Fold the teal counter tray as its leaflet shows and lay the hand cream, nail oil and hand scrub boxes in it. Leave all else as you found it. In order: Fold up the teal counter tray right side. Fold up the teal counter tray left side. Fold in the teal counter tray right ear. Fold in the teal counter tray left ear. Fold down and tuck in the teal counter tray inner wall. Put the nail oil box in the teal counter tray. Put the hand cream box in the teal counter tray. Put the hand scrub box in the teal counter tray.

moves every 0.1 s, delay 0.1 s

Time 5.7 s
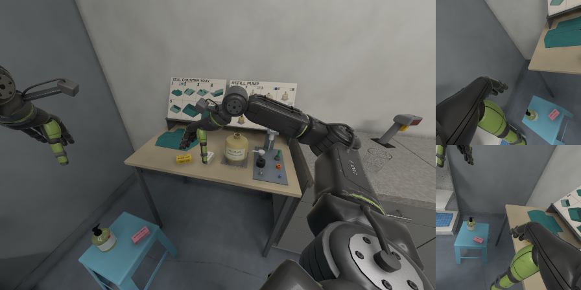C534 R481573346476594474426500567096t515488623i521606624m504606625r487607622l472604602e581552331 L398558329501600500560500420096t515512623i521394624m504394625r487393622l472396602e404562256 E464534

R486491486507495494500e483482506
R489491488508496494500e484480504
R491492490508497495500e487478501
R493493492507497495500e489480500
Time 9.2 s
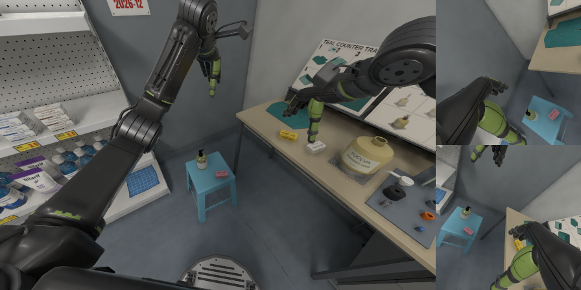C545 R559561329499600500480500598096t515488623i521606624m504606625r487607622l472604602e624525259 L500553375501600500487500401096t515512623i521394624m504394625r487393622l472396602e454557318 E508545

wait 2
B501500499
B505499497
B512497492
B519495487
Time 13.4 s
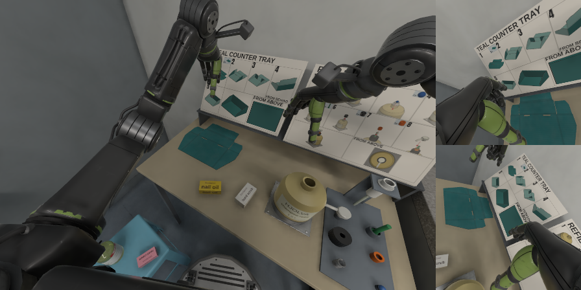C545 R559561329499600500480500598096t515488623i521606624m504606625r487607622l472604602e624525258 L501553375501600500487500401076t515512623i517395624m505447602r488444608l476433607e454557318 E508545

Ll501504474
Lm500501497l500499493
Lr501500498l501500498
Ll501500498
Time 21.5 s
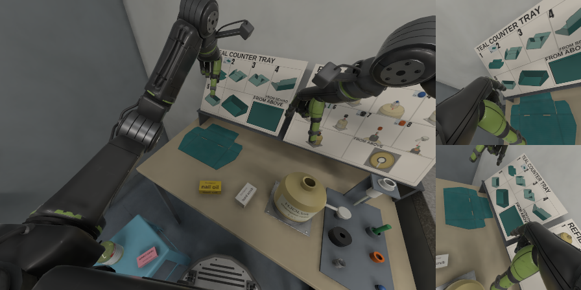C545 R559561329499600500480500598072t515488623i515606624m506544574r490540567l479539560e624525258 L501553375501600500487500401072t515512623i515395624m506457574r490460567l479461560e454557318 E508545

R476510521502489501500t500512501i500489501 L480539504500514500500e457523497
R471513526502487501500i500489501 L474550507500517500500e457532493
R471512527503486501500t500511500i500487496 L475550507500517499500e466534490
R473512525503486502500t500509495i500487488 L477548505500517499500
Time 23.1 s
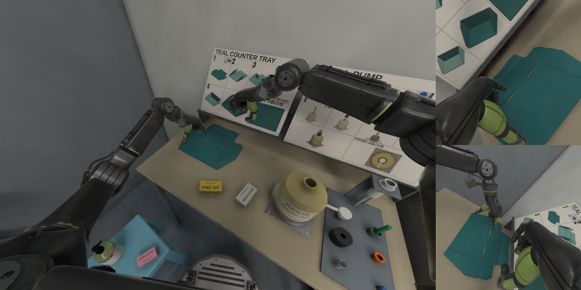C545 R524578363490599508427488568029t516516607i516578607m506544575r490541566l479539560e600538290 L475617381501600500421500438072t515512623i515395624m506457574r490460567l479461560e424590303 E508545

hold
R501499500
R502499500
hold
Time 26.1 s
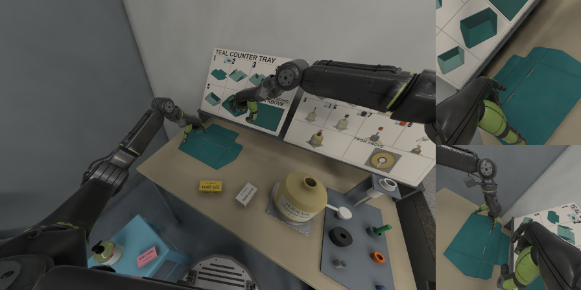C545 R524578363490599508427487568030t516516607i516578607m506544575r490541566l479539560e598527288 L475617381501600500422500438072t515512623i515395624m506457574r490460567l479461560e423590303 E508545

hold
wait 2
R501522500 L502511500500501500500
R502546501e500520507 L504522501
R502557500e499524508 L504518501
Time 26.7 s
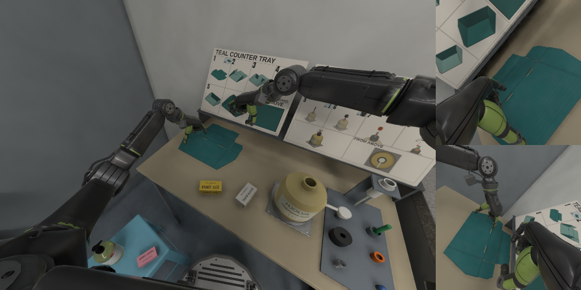C545 R524585363490599508428488568030t516516607i516578607m506544575r490541566l479539560e598529289 L476621382501600499421500439072t515512623i515395624m506457574r490460567l479461560e424590304 E508545

R501554499e498523507 L502504500
R501553498
R501551497
R502552498501501499500
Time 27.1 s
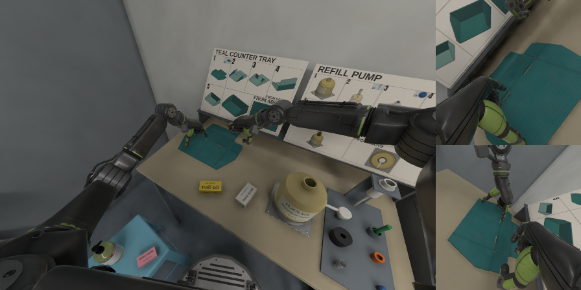C545 R525609363490599508427488568030t516516607i516578607m506544575r490541566l479539560e597539291 L476624382501600500421500439072t515512623i515395624m506457574r490460567l479461560e425592303 E508545

R503549499e492525507
R502530499500500500500e494515504
Re498506501
R500498498
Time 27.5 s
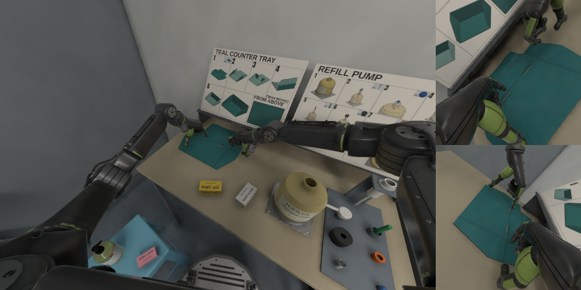C545 R525625363491599508428488568030t516516607i516578607m506544575r490541566l479539560e595548293 L476623382501600499421500439072t515512623i515395624m506457574r490460567l479461560e425591302 E508545

R500497498
hold
hold
hold
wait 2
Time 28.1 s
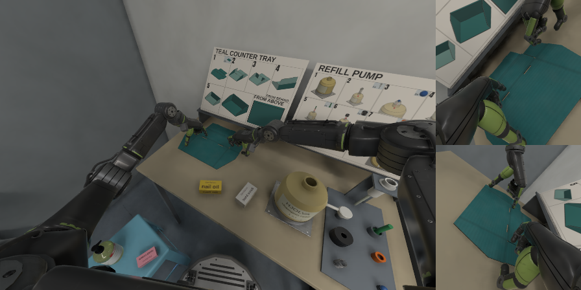C545 R525625363491599508428488568030t516516607i516578607m506544575r490541566l479539560e595548294 L476623382501600500421500439072t515512623i515395624m506457574r490460567l479461560e425591303 E508545

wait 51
R499514500 L500509498
R497527501 L500520497
R496523500 L500524498
R496509501 L501520499
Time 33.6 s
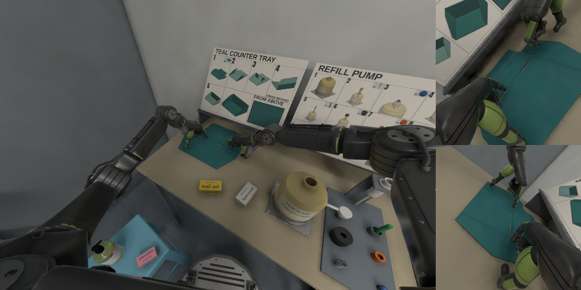C545 R525631364491599508428488568030t516516607i516578607m506544575r490541566l479539560e594552295 L476628381501600499421500439072t515512623i515395624m506457574r490460567l479461560e425593302 E508545

R494502502 L500514498
R490501504 L499514497t500497501
R490501506 Lt501496502i501498500
R492500505
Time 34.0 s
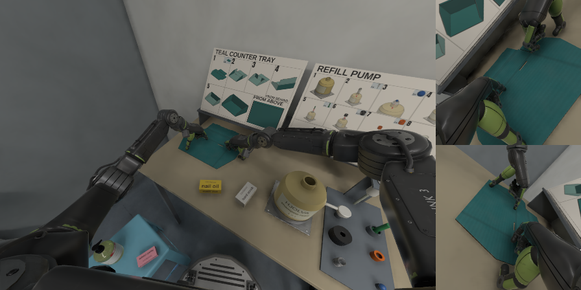C545 R522633366491599508428488568030t516516607i516578607m506544575r490541566l479539560e590555297 L477630383501600501421501438074t514515622i514395624m506457574r490460567l479461560e426594303 E508545

R495497504 Lt502495502i502498499
R495493503t500502499 Lt502494502
R495491503 Li502497499
R495490503t500504498 Lt502493503i502496499
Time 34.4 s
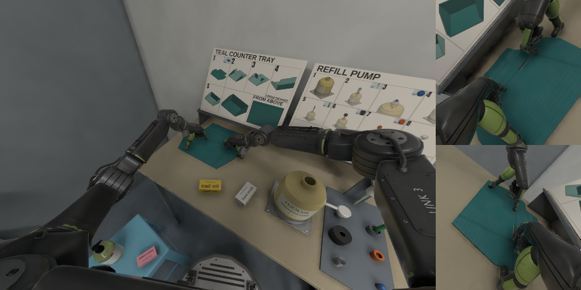C545 R520632367491599507428488568032t516513608i516578607m506544575r490541566l479539560e589555298 L477630383501600501421501438074t514516622i514397624m506457574r490460567l479461560e425594303 E508545

R495491502 Lt502492503i502495499
R495493502 Lt502491503
Rt502505497 Lt502491503i503496499
Lt502491503
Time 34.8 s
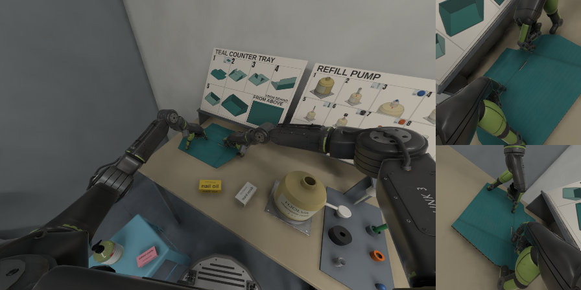C545 R520630367491599508428488568032t515514608i516578607m506544575r490541566l479539560e589554298 L476630383501600501421501438074t515515622i514395624m506457574r490460567l479461560e425594303 E508545

Rt502505497 Lt502491503i503496499
Rt502505497 Lt502491503
R494496502 Lt503490503
R493493503502500502500
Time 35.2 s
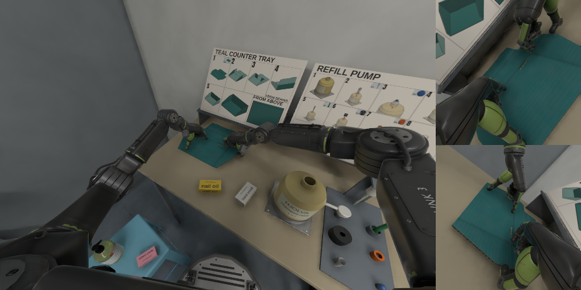C545 R520630367491599508428488568030t515516608i516578607m506544575r490541566l479539560e589554298 L476630383500600501421501438074t514514622i515394624m506457574r490460567l479461560e425594303 E508545

R492490503503500503500 Lt503490503
R490489504504501504500
R489488505504501505500t503504496 Lt503489503
R487488506503500504500e496496502 Li504498499
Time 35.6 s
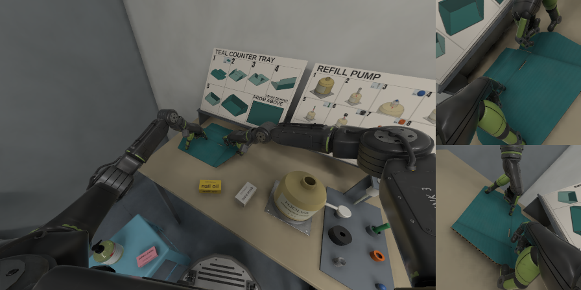C545 R519627368488599511428484568030t515516607i516578607m506544575r490541566l479539560e590553297 L476630383500600500422500438074t514514622i514394623m506457574r490460567l479461560e425594303 E508545

R485488507502500503500e492494504 Li504499500
R482490508500500501500 Lt505488503
R481492509498500499500t502501498 Lt506488504
R480496510498500498500t502499499 Lt507487504i504501501
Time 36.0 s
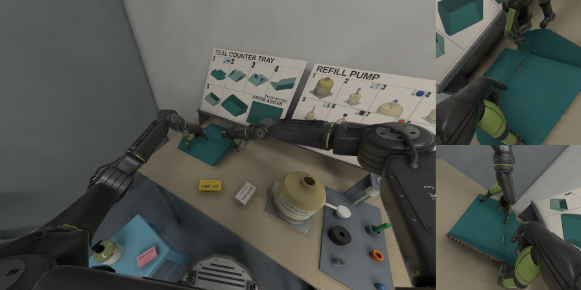C545 R516621371485598514429480567026t516520605i516578607m506544575r490541566l479539560e588551298 L476630383500600500421500438075t512514622i515392623m506457574r490460567l479461560e425594303 E508545

R479498510498500498500 Lt507487504i503502501
R480502510499500499500t502496500 Lt507487504
R480505510501500501500t502495500 Li502503501
R482509509502500502500t502494501 Li502504501
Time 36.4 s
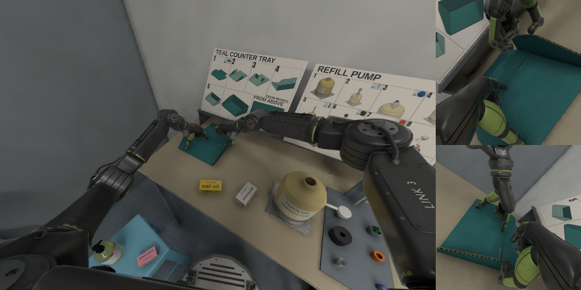C545 R509618375487599511428483568025t516521605i516578607m506544575r490541566l479539560e581551301 L476630383500600500421500438074t514513623i517392623m506457574r490460567l479461560e426594303 E508545

R484512508502500502500t502493501 Li501504501
R488513506t502493501 Lt507487504i501505502
R492513504501500501500t502492501 Li501507502
R495504504t500496500 Lt507486504i501509503
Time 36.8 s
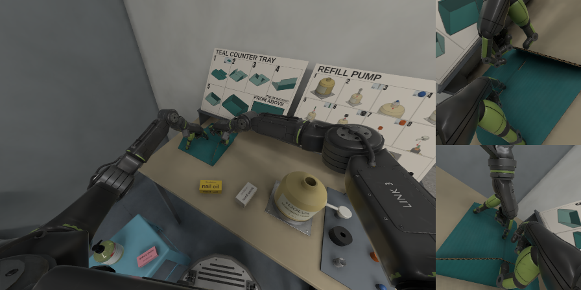C545 R502621378486598513428481567030t517516607i516578607m506544575r490541566l479539560e574557302 L476630383500600500421500438074t515513622i517392622m506457574r490460567l479461560e426594303 E508545

Li500510503
Rt499499499 Lt506485504i500512504
Li500514504
Rt499500498 Li500515504
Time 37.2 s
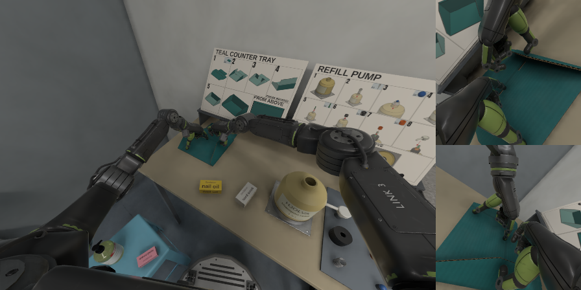C545 R501622379485598514429479567032t517513608i516578607m506544575r490541566l479539560e572558302 L476630383500600501421501439074t515514622i516393623m506457574r490460567l479461560e426594303 E508545

Rt499501498 Lt507484504i501515504
Lt507483505i501515504
hold
Rt499500498 Lt507482505
Rt499500499 Lt507481505
Rt499500499
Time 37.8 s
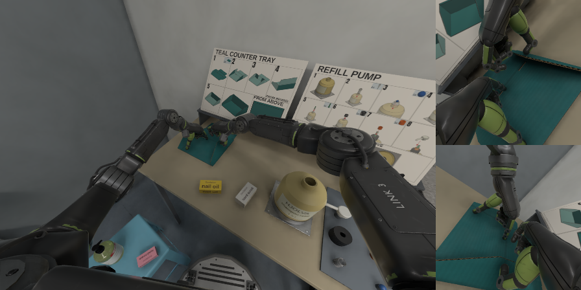C545 R501623379485598514429479567030t516515607i516578607m506544575r490541566l479539560e573558302 L477630383501600501421501439074t515514622i515395624m506457574r490460567l479461560e426594303 E508545

Rt499500499 Lt507481505
Lt507480504
hold
Rt499500499 Li500514503
Lt507479504
Lt507479505
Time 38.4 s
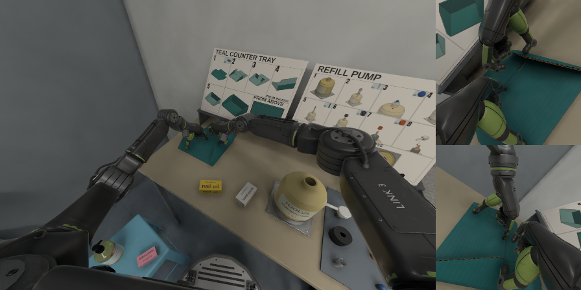C545 R501622379485598514429479567030t515516607i516578607m506544575r490541566l479539560e573558302 L476630383501600501421501439073t515514622i515395624m506457574r490460567l479461560e426594303 E508545

Rt500500499
R502500499i500495500 Lt508479505
R509498496497499498500t501500500 Lt508478505
R516496493495498495500i501495500
R516499489495496494500i500495500e508491499
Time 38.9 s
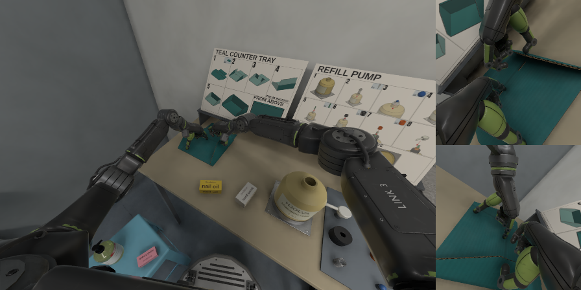C545 R503622378486598512428481567027t515516607i516574607m506544575r490541566l479539560e574558302 L477630383501600501421501439073t515513623i515395624m506457574r490460567l479461560e426594303 E508545

R513505485495494494500i501495500 Li501513503
R512507484495493494500i501495500
R511508484496492495500i501495500
R508506484497489496500i500496500
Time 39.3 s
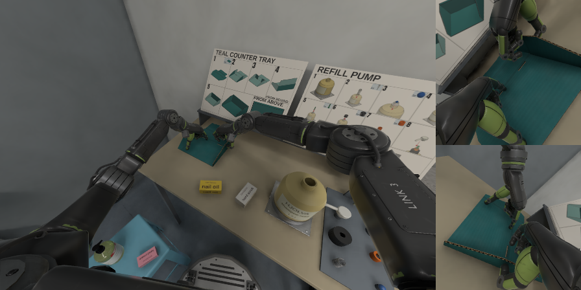C545 R508624373493600505423491563025t516516607i517569607m506544575r490541566l479539560e577556301 L476630383501600501421501439072t515513623i515395624m506457574r490460567l479461560e426594303 E508545

R504504484497488496500i500496500
R501501489498492498500i500496500
R500500496499497499500i501495500 Lt507479505
R501499499i501495500
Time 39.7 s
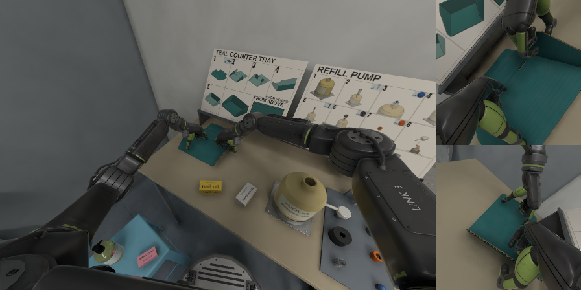C545 R511626366499600500413499550022t516516607i518563607m506544575r490541566l479539560e580558301 L476630383501600501421501439072t515513623i515396624m506457574r490460567l479461560e426594303 E508545

Ri501495500
Ri500495500
R500499500i500495500 L500512496
R500498500i500495500 L498496497t507480504
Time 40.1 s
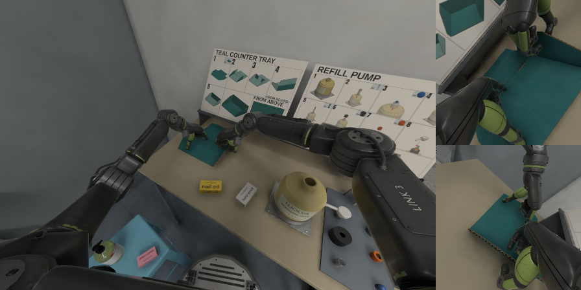C545 R512626366500600500413500549019t516516607i519557608m506544575r490541566l479539560e580557301 L476630383501600501421501439072t515513623i515396624m506457574r490460567l479461560e426594303 E508545

Ri500498500 L497481499499498500500t506481504
Rt500505499i500498498m500500499l500500499 L498481500t503490502
Rt500503500i500498500 L499489499t496511498i499491498
R501498497t501505500 Lt494516496i499488497
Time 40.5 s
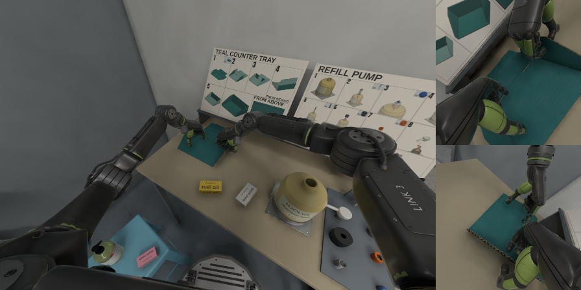C545 R511626365500600499413500549016t516517607i519553607m506544574r490541566l479539560e580557299 L475625382500600499422500438047t521494627i516408627m506457574r490460567l479461560e425592302 E508545

Rt501505500 L501497498500500500500t495515496i500489497
Rt501505500i500499500m500500501 L501498499i500495499
Rt500505500
Rt500505500
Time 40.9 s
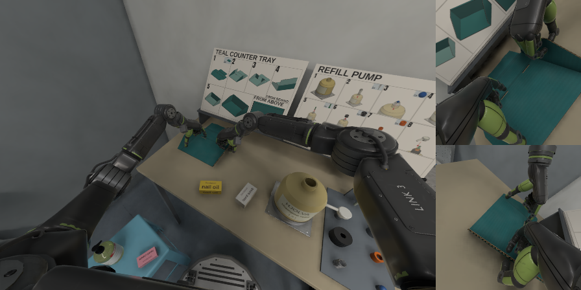C545 R511626365500600500413500549009t517524607i519552608m506543574r490541566l478539559e580557300 L475625382501600499422500438071t515511623i515395624m506457574r490460567l479461560e425592302 E508545

Rt500505500
Rt500506500
R501498499t500506500
Rt500506500
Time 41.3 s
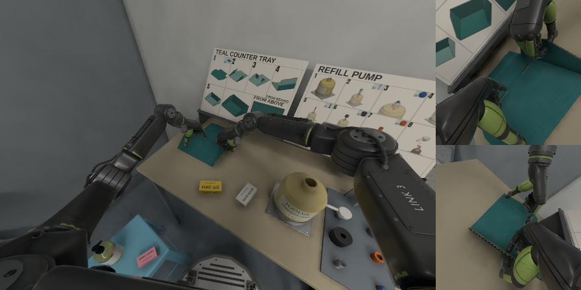C545 R511626365500600500413500549002t517530607i519551608m507543574r490541566l478539559e580557300 L475625382501600499422500438072t515512623i515395624m506457574r490460567l479461560e425592302 E508545

R501498499t500502499
Rt501505497i501494497m500500498r500500499
Rt501509494i502490493m500500497r500500497l501500497
Rt502512493i503488491m500500497
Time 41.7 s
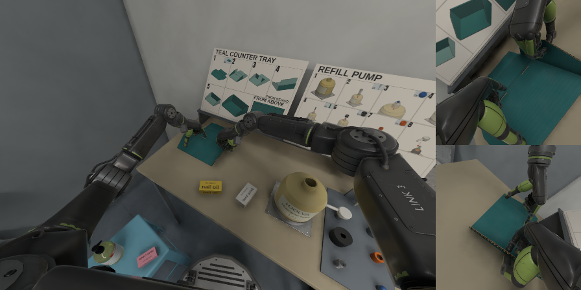C545 R511625365500600500413500549000t517533607i519551608m507543574r490541565l478539559e580557300 L475625382501600499422500438072t515512623i515395624m506457574r490460567l479461560e425592302 E508545

Rm500500497r500500497
Rt501511495i502488492m500500497r500500497l501501498
Rm500500497l501501498
Rm500500497r500500497l500500498
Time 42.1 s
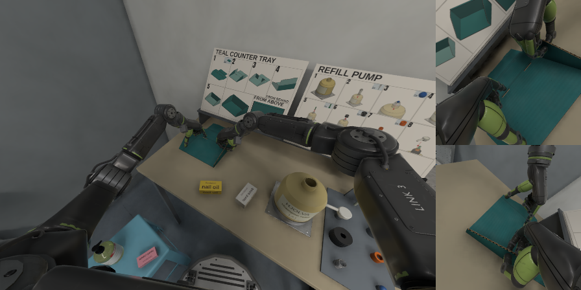C545 R511625365500600500413500549000t518536605i519550607m507544571r490541562l479539556e580557300 L475625382501600499422500438072t515512623i515395624m506457574r490460567l479461560e425592302 E508545

R501500498m500500497l500500498
Rm500500497r500501497l500500498
hold
Rm500500497l500501498
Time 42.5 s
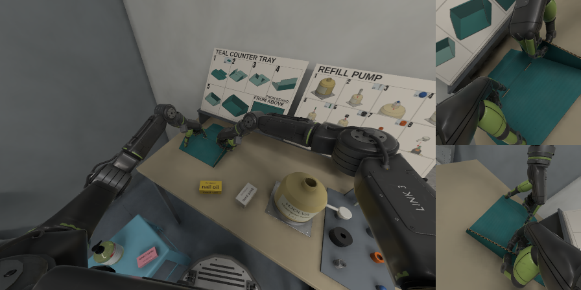C545 R512625365500600500413500550000t518535606i520550607m507545567r490541559l479540553e581556300 L475625382501600499422500438072t515512623i515395624m506457574r490460567l479461560e425592302 E508545

Rm500500497r499501498
hold
R500500497500499500500 L499498498
R495500493500492500500 L485491490501504499500
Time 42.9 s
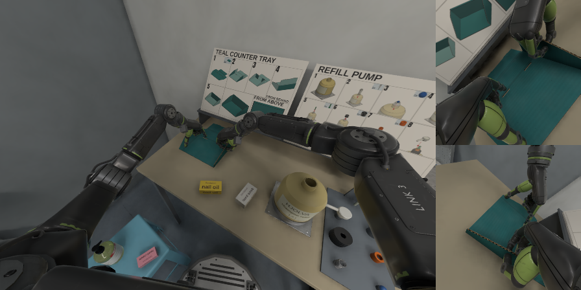C545 R512625365500600500413500550000t518535605i520550607m507545564r490542556l479541551e581556300 L475625382501600499422500438072t515512623i515395624m506457574r490460567l479461560e425592302 E508545

R488499489500485500500 L470482481501509498500
R484499487500482500500 L461478475501511497500
R484499487500481500500e484508503 L459479474501511497500
R484499486499480500500e481506503 L458485475501511497500
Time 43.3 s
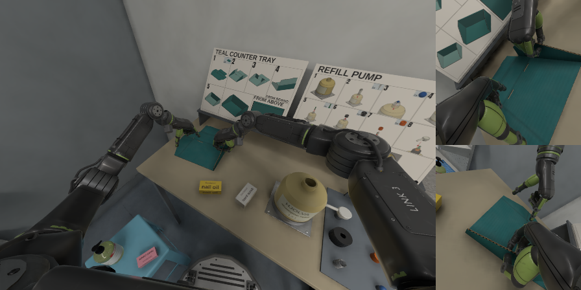C545 R507625362500600500406500533000t518536606i520550608m507545564r490542556l478541551e578560300 L465619375503600501416503446072t515512623i515395624m506457574r490460567l479461560e415592298 E508545

R485499486500480500500 L458492476501512497500
R485499487500481500500i502488491m500501499r500501500l500501500 L458501475501512497500
R485499488500481500500 L458507473501511497500
R485498487500481500500 L458511472501511497500
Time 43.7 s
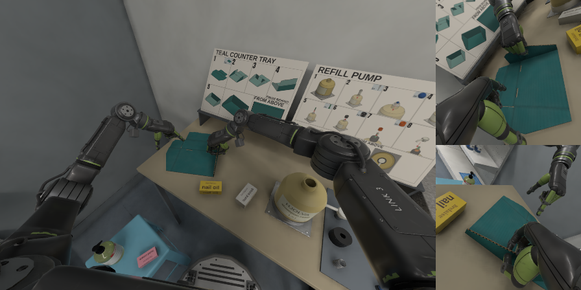C545 R501625356500600500400500504000t518535606i520549608m507545563r490542556l478541551e571563301 L446616365508600503408508462072t515512623i515395624m506457574r490460567l479461560e402591288 E508545

R487498487500482500500 L460512473501511498500
R492499491500489500500 L475507482500507499500
R498499496500496500500
L501499499
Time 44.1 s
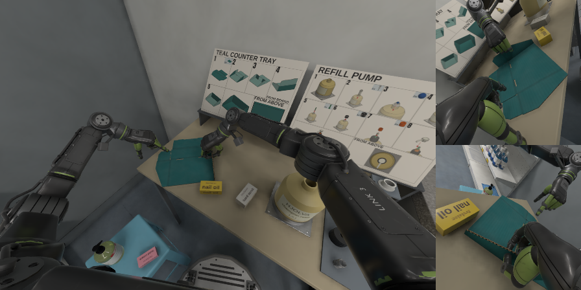C545 R496625352500600500402500480000t518535606i520549608m507545563r490543556l478542551e564565302 L431621355512599503404513475072t515512623i515395624m506457574r490460567l479461560e394591279 E508545

hold
L501499499500500500500
hold
hold
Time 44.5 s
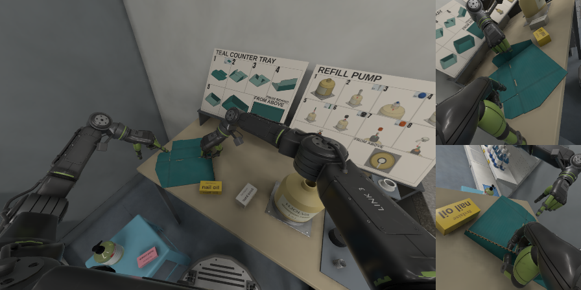C545 R495625352499600500402499479000t518535606i520549608m507545563r490543556l478542551e563565302 L431621355512599502404512475072t515512623i515395624m506457574r490460567l479461560e394591279 E508545

R500498499
hold
hold
hold
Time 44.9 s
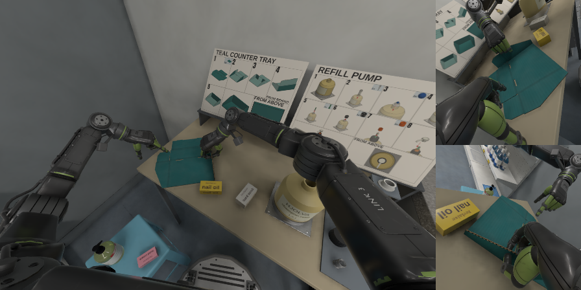C545 R495625352500600500402500479000t518535606i520549608m507545563r490543556l478542551e563564302 L431621355512599502404512475072t515512623i515395624m506457574r490460567l479461560e394591279 E508545

Rt500506498i501493495 Lt500485501i500510501
Rt500501500i500499500 L501500499t500483500i500511502
Rt500498500i500502501 L500501498t500486497i500513499
R500497499t500496500i499504500 L500503498t500490491i500512491
R500492499t500492500i499514500m500499502r500499502l500499501 L501503499t500489484i500512486
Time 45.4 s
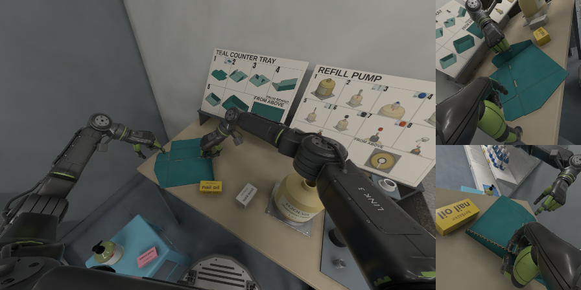C545 R495625352500600500402500479000t518534606i520551608m507545563r490543556l478542551e563564302 L431622355512599502404512475046t516494622i515410625m506457574r490460567l479461560e394591279 E508545

R500486498t498481502i497526499m500498506l501498503 L501503499t501489490i501510491
R501474498t498481510i496531510m500498507r500498506l501498505 L501503498t500489499i501512497m500500498r500500498l500499498
R501466498500501500500t499478516i497532517m500499507r500499504l500500504e503480503 L501503498t500499496i500502494m500499500r499500500l501500500
R497475498500507500500t499472513i499527513m500500505l500500503e505483502 L501503499t500494497i501506498m500500499r500500499l500500499
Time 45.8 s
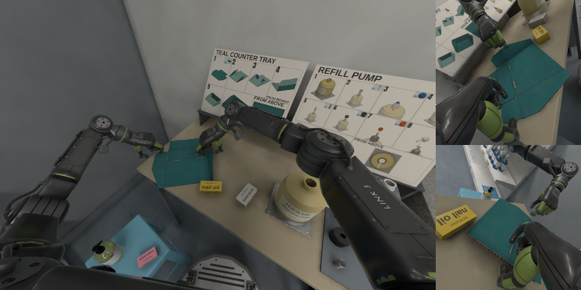C545 R495617352500600500402500480033t516514613i516582616m507543569r490541561l479540555e564561302 L431624355512599502404512475025t516481612i516426613m506457573r490460565l478461559e394592278 E508545

R492492498500514500500t501477506m500500504r500500502e507490500 L501502499t500504496i500496496m500500501r500500501l500500501
R490500498500518500500t499487500i500508499l500500502e507495500 L501501499t500497499i501504497m500500499r500500499l500500499
R490500498500519500500t499496499r500500502e505494501 Lt500504499i500496497m500500501r500500501l500500501
R490500498500518501500r500500502e503492501 Li499497499
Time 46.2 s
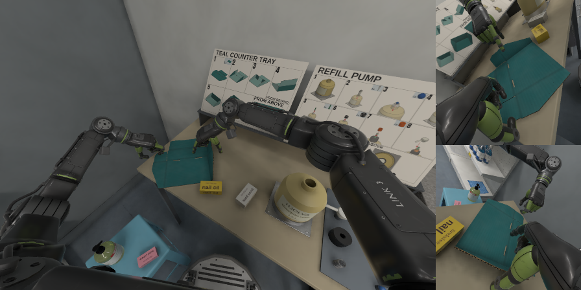C545 R492614352500600500400500497069t516489623i515604624m507543574r490541563l478540557e567556303 L431625355512599502404512475025t516481608i517425608m506456574r490460566l479461559e394592278 E508545

R490500499500518500500t500499500r500500502l501500501e502490499
R490500499500518500500e498488500
R490501498500518500500r500500501
R490500498501518500500l500499501
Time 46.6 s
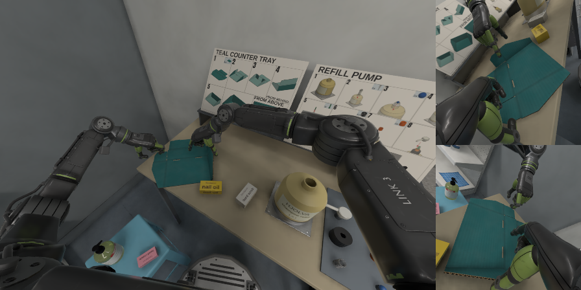C545 R486614352500600499404500528072t515487623i515606624m507543574r490541565l479540559e568551303 L431625355512599502404512475029t516483607i516423607m506456574r490460567l478461560e394592278 E508545

R491502497501518500500
R492503496500518501500
R493505495500518501500
R496507495500518500500e489486498
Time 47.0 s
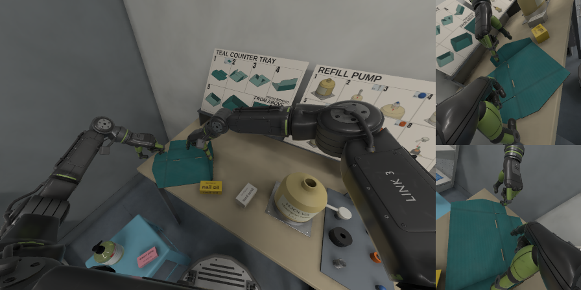C545 R482616351500600500415500553072t515488623i515606624m507543574r490541566l478539560e565543302 L431625355512599502404512475029t516484607i516423607m506456574r490460567l478461560e394592278 E508545

R499507494500519500500e492493499
R501508494500519500500e494499500
R501508494500518500500e495505501
R502509494500518500500e496511502
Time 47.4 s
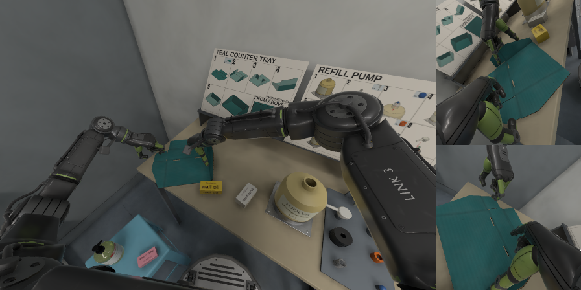C545 R481619349500600500433500574072t515488623i515606624m507543574r490541566l478539560e562539302 L431625355512599502404512475029t516484607i516423607m506456574r490460567l478461560e394592278 E508545

R502508494500519500500e497514502
R502508494500519500500e496517502
R502508494500517500500e496519502
R502505496500510500500
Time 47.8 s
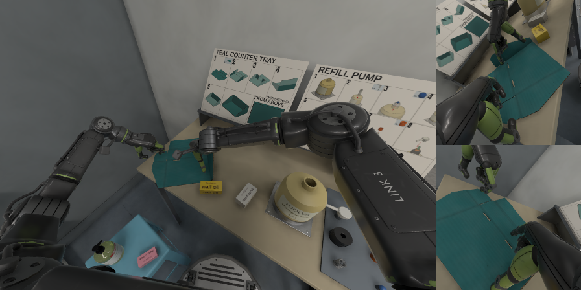C545 R482624347500600500455500590072t515488623i515606624m507543574r490541566l478539560e561544303 L431625355512599502404512475029t516484607i516423607m506456574r490460567l478461560e394592278 E508545

hold
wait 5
L501498499
hold
hold
